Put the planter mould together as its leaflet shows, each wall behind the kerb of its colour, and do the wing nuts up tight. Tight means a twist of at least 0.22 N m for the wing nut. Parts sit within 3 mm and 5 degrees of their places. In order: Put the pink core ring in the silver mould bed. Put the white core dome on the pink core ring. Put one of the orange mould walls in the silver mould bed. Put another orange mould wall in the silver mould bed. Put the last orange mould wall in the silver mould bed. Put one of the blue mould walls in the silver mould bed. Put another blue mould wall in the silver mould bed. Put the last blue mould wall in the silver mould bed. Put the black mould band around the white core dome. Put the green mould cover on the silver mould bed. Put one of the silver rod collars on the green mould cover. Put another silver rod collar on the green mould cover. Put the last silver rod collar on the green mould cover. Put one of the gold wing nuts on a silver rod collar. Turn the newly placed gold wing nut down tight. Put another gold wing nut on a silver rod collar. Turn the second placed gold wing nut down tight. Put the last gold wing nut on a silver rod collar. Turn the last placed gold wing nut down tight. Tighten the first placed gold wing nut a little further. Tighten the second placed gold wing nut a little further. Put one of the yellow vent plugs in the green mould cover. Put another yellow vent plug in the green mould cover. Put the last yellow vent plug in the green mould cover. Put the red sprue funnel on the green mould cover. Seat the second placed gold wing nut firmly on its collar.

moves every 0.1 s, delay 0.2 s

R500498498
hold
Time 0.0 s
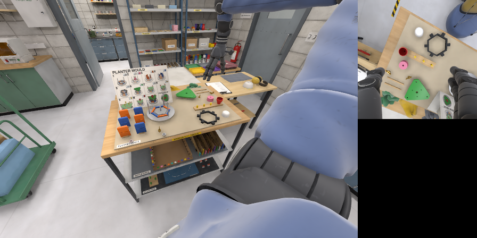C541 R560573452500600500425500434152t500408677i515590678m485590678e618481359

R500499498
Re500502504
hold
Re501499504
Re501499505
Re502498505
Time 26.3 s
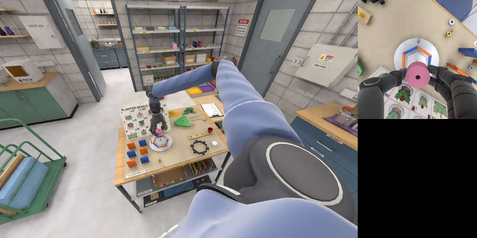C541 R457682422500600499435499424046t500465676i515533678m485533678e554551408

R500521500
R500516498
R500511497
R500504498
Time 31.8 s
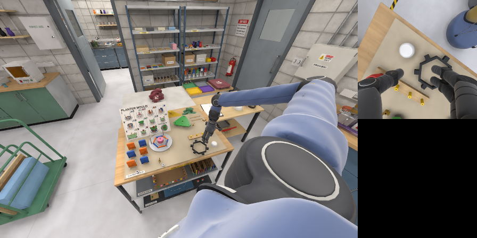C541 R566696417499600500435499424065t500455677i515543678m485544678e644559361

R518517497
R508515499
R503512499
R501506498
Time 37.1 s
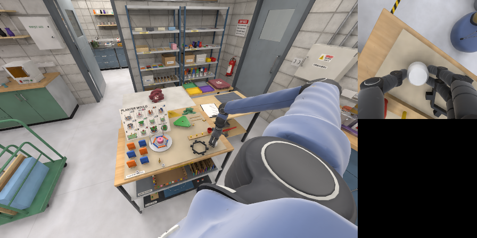C541 R576710417500600500435500424042t500467676i515533678m485530678e645560360

hold
hold
hold
hold
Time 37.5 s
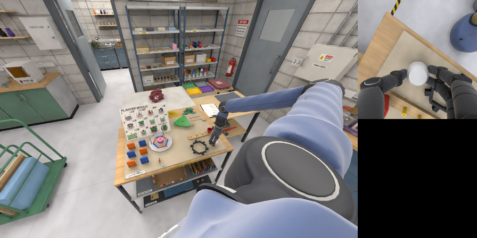C541 R576708417500600500435500424042t500467676i515533678m485530678e645560360

hold
R501498498
hold
R500498498
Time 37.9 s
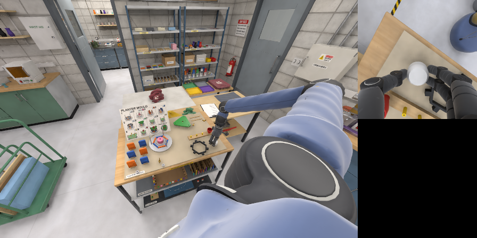C541 R576708417500600500435500424042t500467676i515533678m485530678e645560359

hold
hold
R494494499
R486489499
R474487500
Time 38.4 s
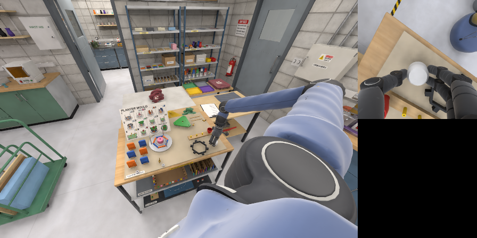C541 R575707417500600500435500424042t500467676i515533678m485530678e645560360

R464488501
R452487501
R446485502
R442484502
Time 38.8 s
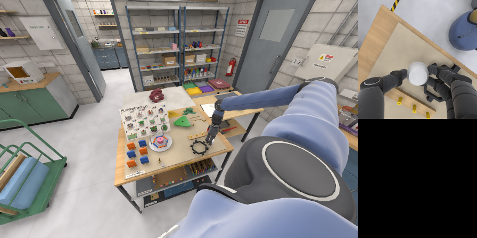C541 R563703418500600500434500424042t500466676i515533678m485530678e638559367

R442484501
R442483501499500501500
R442484501
R442484502
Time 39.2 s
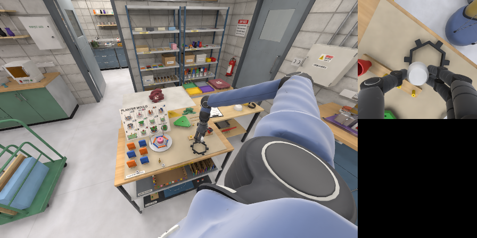C541 R538697419500600500435500424042t500467676i515533678m485530678e623559381

R442484502
R442484502
R442484502
R442483502
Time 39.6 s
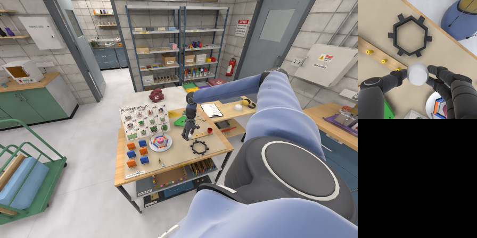C541 R510690420499600499434499424042t500467676i515533678m485530678e604558393

R442484501
R442484501500500501500e451493519
R443484501
R445483502
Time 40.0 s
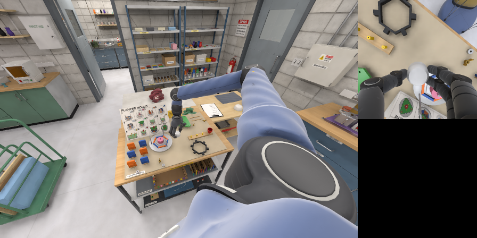C541 R485683421499600499434498424042t500467676i515533678m485530678e583556402

R448486501
R457494501
R468504500
R481517500e478509503
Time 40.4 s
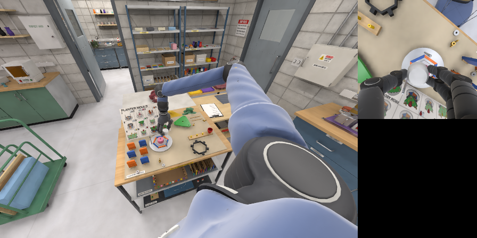C541 R463678423499600498435498424042t500467676i515533678m485530678e564554407

R490527499e484513502
R496528499e490516501
R499525498e495516500
R500518498e496510500
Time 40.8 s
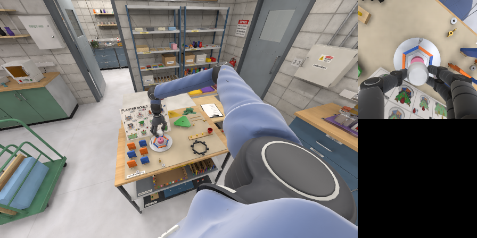C541 R457687423499600498435498424042t500467676i515533678m485530678e556559408

R501512498
R500505498
hold
hold
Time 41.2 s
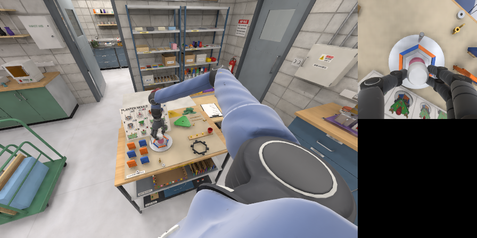C541 R457695423499600498435498424042t500467676i515533678m485530678e554562408

hold
hold
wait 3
R501501499
R501505500
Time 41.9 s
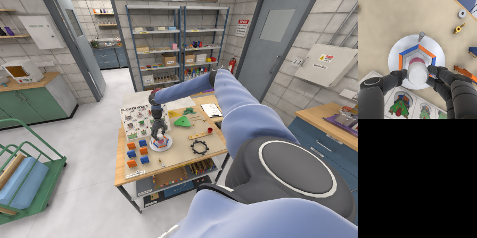C541 R457695423498600499435498424042t500467676i515533678m485530678e554562408

R501508500
R500508499
R500508498
R500507498
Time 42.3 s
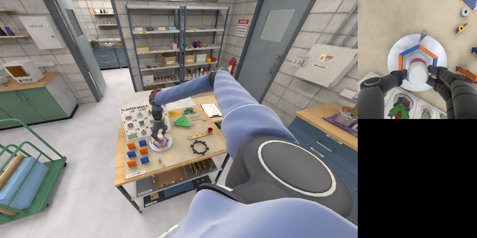C541 R457699423498600499435498424042t500467676i515533678m485530678e554564408

R500503499
hold
hold
Rt500510498i500491498m500492498
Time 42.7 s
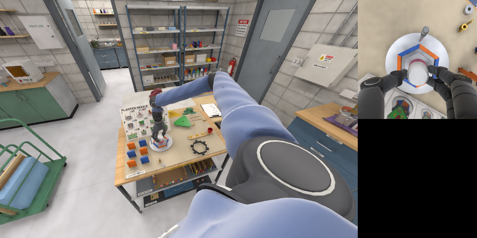C541 R457701423498600499435498424042t500467676i515533678m485530678e553565408

R500498498t500503499i500497499m500497499
Rt500499500i500501500m500501500
R500498499t500498500i500502500m500502500
R500497499t500497500i500503500m500503500
R500495498t500496500i500504500m500504500
R500490498t500493500i500508500m500510500
R500486498i500505500m500508500
